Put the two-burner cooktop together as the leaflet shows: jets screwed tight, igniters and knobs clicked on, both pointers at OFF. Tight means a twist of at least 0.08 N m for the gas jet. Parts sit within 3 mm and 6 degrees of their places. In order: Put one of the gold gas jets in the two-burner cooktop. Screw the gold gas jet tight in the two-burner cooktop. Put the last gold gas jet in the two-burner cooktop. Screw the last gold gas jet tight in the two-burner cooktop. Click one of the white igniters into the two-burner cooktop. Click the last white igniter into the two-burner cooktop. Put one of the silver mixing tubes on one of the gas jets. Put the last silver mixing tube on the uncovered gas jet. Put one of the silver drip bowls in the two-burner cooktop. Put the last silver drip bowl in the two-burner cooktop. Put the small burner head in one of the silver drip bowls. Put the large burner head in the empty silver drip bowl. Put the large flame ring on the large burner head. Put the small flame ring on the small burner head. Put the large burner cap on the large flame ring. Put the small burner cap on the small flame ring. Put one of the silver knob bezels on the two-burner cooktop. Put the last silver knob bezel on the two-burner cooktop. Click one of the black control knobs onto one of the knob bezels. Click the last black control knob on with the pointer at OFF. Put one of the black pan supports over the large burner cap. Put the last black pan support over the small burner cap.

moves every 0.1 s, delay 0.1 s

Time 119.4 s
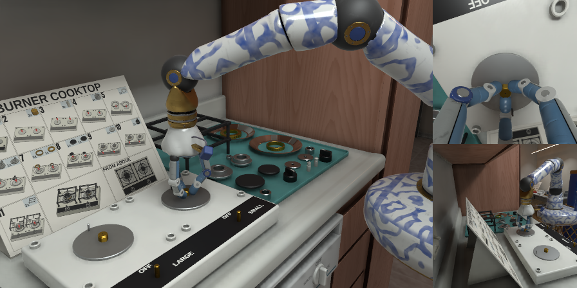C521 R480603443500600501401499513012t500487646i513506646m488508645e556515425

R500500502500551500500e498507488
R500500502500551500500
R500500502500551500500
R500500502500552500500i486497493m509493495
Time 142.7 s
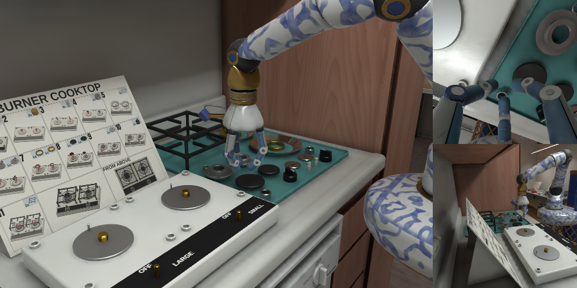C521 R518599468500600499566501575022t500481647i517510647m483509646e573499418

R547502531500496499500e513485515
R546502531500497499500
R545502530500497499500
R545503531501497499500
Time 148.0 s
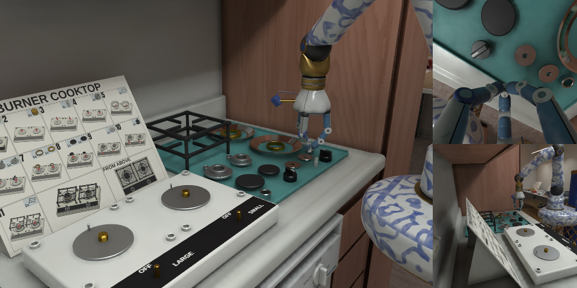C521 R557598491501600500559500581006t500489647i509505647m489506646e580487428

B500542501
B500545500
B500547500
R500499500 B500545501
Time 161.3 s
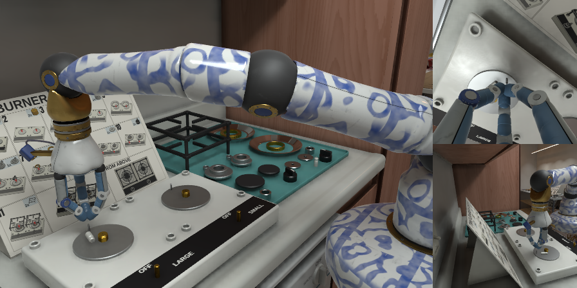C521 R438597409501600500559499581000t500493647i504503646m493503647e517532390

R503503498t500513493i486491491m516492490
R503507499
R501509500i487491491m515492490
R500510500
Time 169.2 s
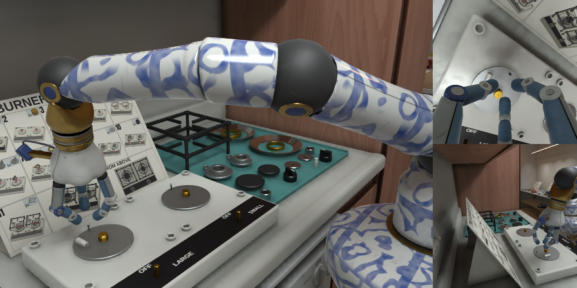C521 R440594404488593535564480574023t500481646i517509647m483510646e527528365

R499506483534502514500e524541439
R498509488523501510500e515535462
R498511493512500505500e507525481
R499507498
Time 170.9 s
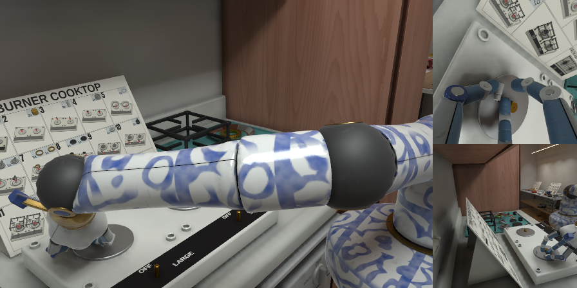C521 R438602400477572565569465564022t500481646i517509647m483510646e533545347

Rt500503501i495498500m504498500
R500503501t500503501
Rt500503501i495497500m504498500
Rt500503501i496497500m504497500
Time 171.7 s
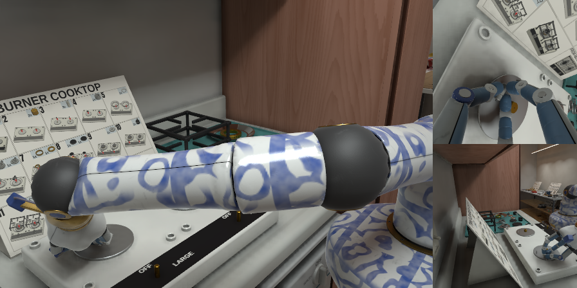C521 R438603400479573565568463563008t500489645i509505646m488508646e532546348

Rm503497499
hold
hold
hold
hold
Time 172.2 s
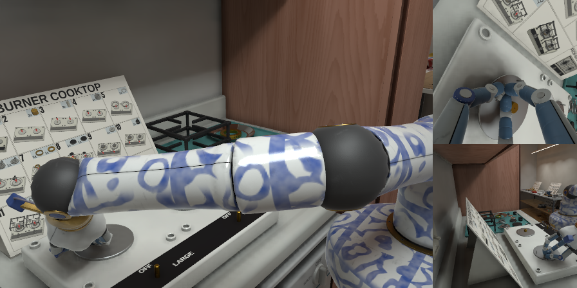C521 R438603400479573565568463563005t500490646i506504646m488508647e532546348

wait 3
Rm501499500
Rt500499500m499500500
Ri501501500m499501500
Rt500497500i502501500m498501500
Rt500496500i503502500m497501500
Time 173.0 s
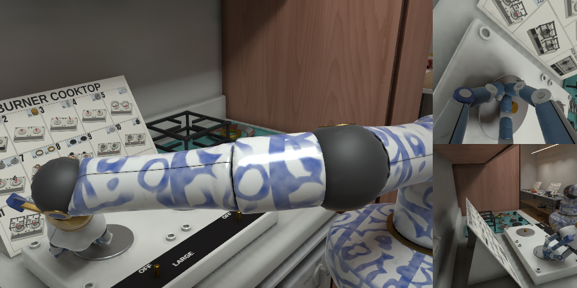C521 R438603400479573565568463563006t500490645i507504645m488509647e532546348

Rt500495501i503502500m496501500
Rt500495501
Rt500495502m496501501
R501502500t500495502m496502501
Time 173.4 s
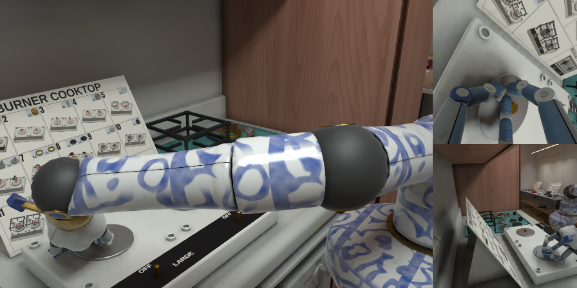C521 R438603400479573566568463563011t500488644i510506645m487509646e532546348

R501503499t500496503i500500501m498499501
Rt500500502i499499501m501497501
R500504499t500501502m502497501
Rm503497500
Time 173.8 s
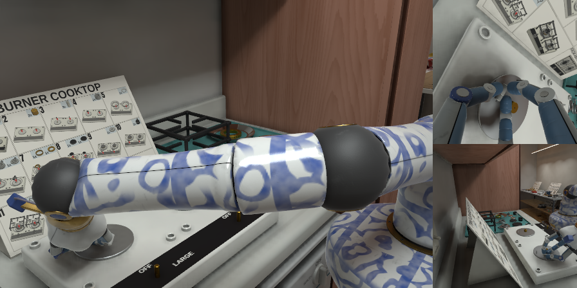C521 R439603400479572566568463563009t500489645i510506646m488509646e532546348

R500505501t500498501i498498499m501497499
Rm500496498
hold
hold
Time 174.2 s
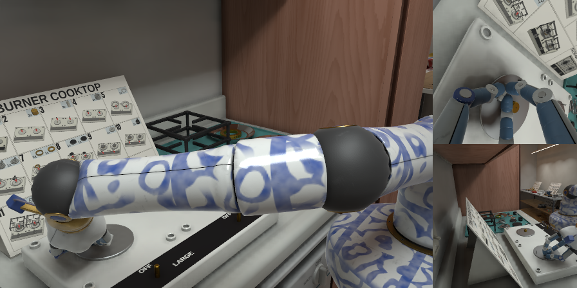C521 R438603399478572566568463563006t500491645i508505646m489510646e532546348

hold
hold
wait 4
R501502501
R501500501i499500499
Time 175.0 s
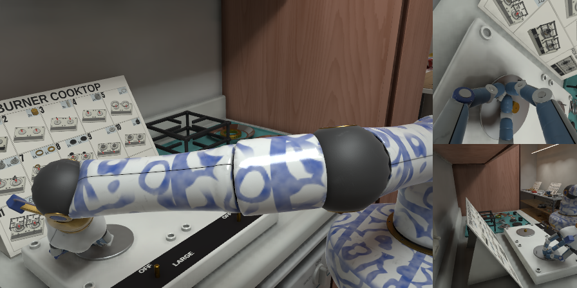C521 R438603400478572566568463563006t500491645i508505646m488510646e532546348

R501499501
R500498501
R500496501t500499500m501498500
R500494501
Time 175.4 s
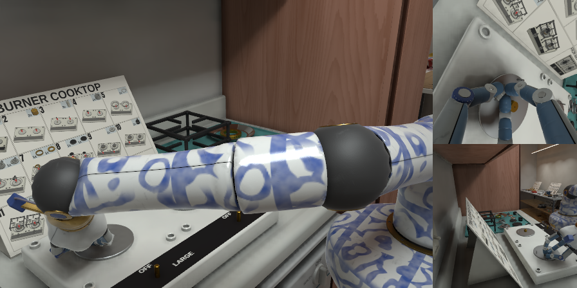C521 R439602400479573565568463563007t500488646i507504645m487507646e532545348

R500492501t500502499
R500490501
R500490501
R501491500t500501500m501499499
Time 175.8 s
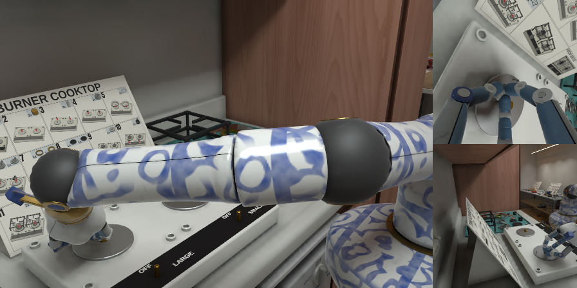C521 R439599400479573565568463563007t500489645i507504645m487507646e533543348

hold
hold
hold
R504493507498501500500m502500500
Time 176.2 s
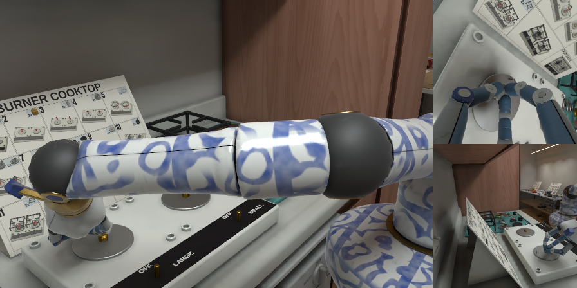C521 R439597400479573565568463563007t500489646i507504645m487507646e533543348

R511488516494501500500
R521490529485502499500
R528495540476503499500i500499500
R532497547468504498500t500502499m501498499
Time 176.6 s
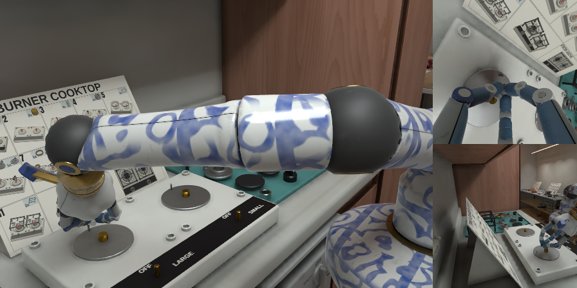C521 R445594409481582554569472567007t500489646i507504645m488508646e535527354

R533498546464505497500e496446563
R531496546461506496500i499500500e491460575
R529495546460507495500
R530496547460507493500
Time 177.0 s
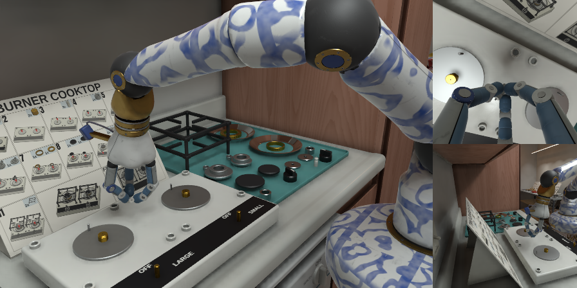C521 R459594426488599505574506567006t500489646i507504645m488508646e532508384

R531497547461506493500
R531497547463505493500m501499499
R531498547467505492500
R529507542474504493500
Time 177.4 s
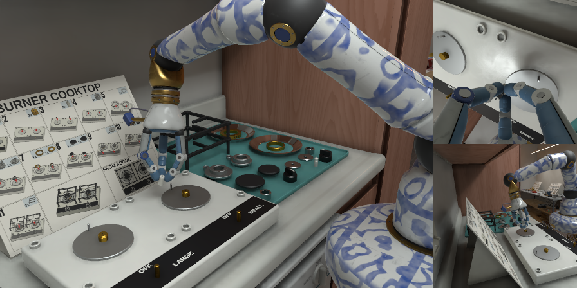C521 R473592444496589454581530550006t500489645i506504645m488508646e527515419

R525516535482502495500e496533550
R514519520490501498500e496525527
R506518508
R502511501
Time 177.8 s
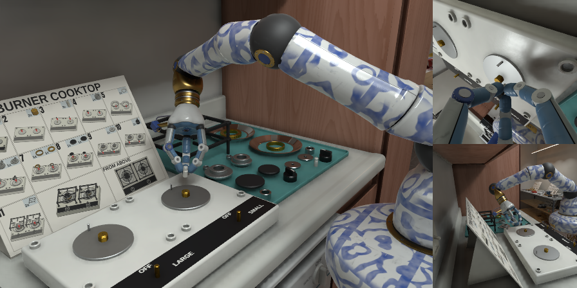C521 R481598455499576435585535540006t500489645i506504645m488508646e525525433

hold
hold
R500500500m502499500
hold
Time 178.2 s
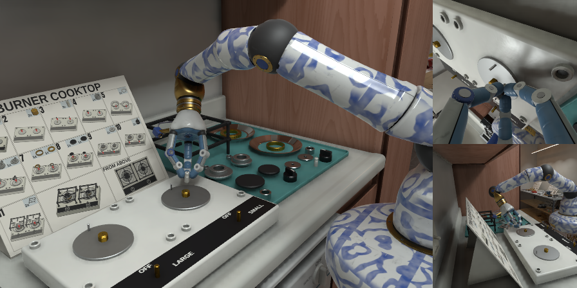C521 R481600455499576435585535540006t500489645i506504645m488508646e525525433

R500503501498500500500
R501506501496500500500
R501507501495500500500
R501506501496500500500
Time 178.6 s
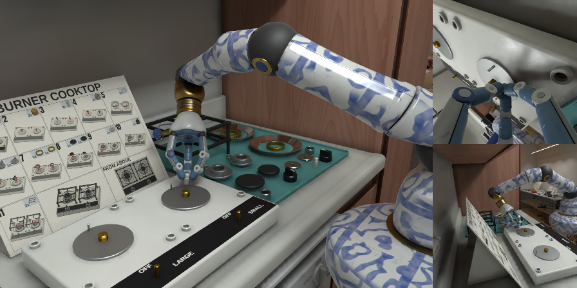C521 R481602455499573431585537538005t500489645i506504645m488508646e525528435

R500505500498500500500
R500504500
hold
hold
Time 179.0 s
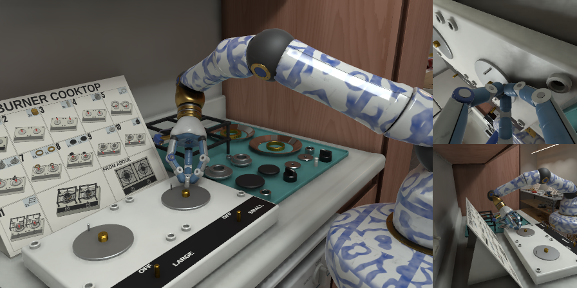C521 R481603455499572430585538538005t500489645i506504645m488508646e525530437

hold
hold
R500501500
Rt500501500m501500500
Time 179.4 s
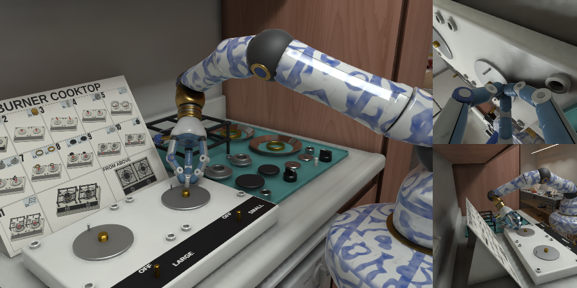C521 R481603455499572430585538538005t500489645i506504645m488508646e525530437

Rt500499500m499500500
Rt500498500i501501500m499501500
Rt500498500i502501500m498501500
Rt500497500i503502500m497502500
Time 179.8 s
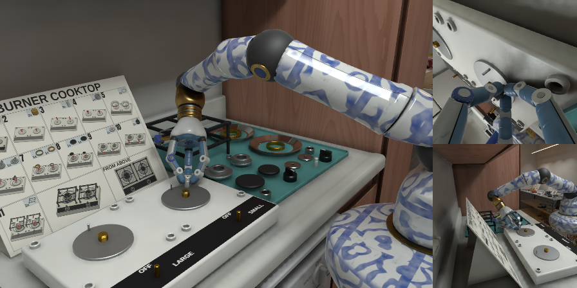C521 R481604455499572430585538538007t500488646i506504645m488509646e525530437

Ri504502501m498501500
Ri505503501
hold
R500499501i505503502m501500500
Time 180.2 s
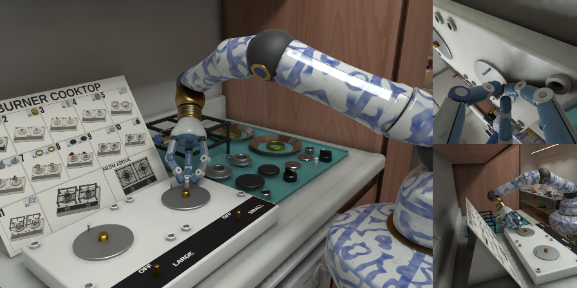C521 R481603455499572430585538538011t500485646i507504644m486510647e525530436

R500498502i505503502
R500497502i505503502
R501497502
R501497502
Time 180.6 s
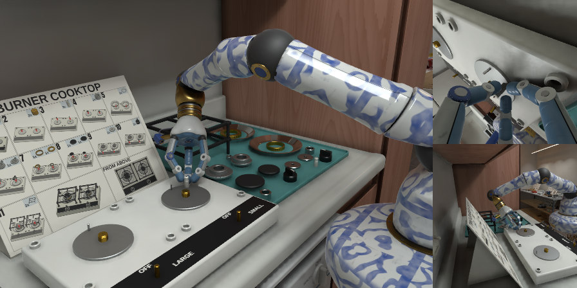C521 R481603456499572430585538538014t500485646i511507645m486510646e525529437

R500497503i501500500
R500496503t500499500i501501500m499499500
R500496502t500498501i501501501
R500494503i502501501e505497506
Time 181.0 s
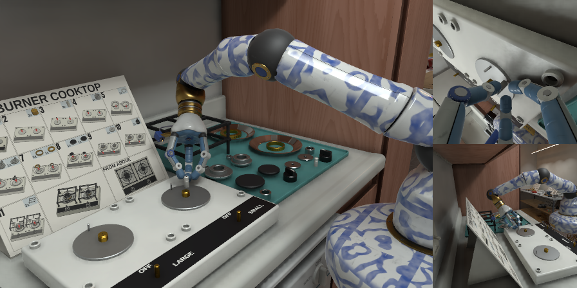C521 R481601457499572430585538538015t500485646i513508645m486509646e525529438

R500491504e506495508
R501489505
R500489504
R500489504
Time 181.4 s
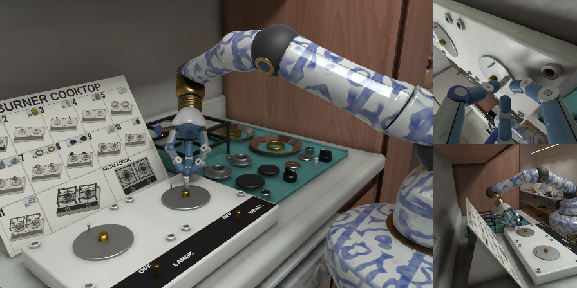C521 R481597459499572430585538538017t500483647i514508646m486509647e528528440

R500490505
R500494503
hold
hold
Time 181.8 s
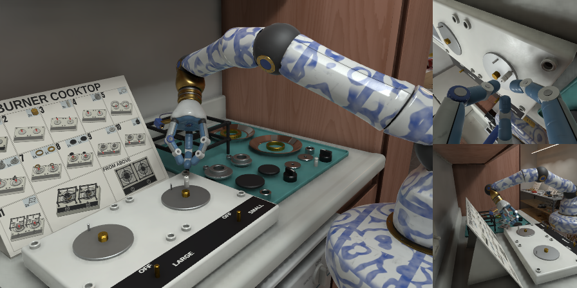C521 R481594460499572430585538538017t500483647i514508646m486509647e528527441

hold
R500497496507500500500t500497500i502501500m498501500
R500495491516499500500e502469469
R500496486528499499500m498501500
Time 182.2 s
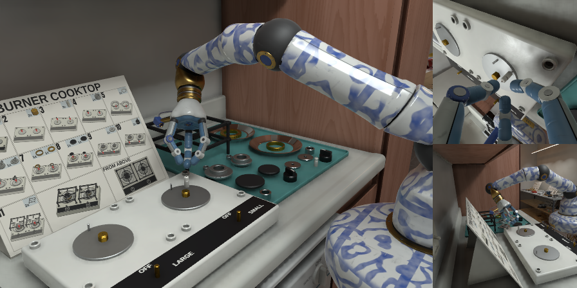C521 R481594459499579439584533542021t500481647i516509646m484509646e528521435

R499499484537498499500
R499499484539498499500
R500500486535498499500
R500503490525499499500
